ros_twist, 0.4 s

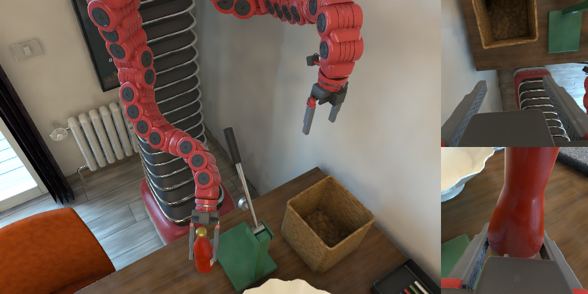R 680 -219 906, 67 -47 -57, -57 -82 0, 59. L 655 169 1251, 0 0 -100, 0 -100 0, 80. Camera 1106 -394 1927, -57 33 -75, 50 86 -1

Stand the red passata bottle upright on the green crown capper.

right_twist: {linear: {x: 0.016, y: 0.194, z: 0.002}, angular: {x: 0.00, y: 0.00, z: 0.00}}
right_gripper: {position: 0.049}
left_twist: {linear: {x: 0.000, y: 0.001, z: 0.000}, angular: {x: 0.00, y: 0.00, z: 0.00}}
left_gripper: {position: 0.080}
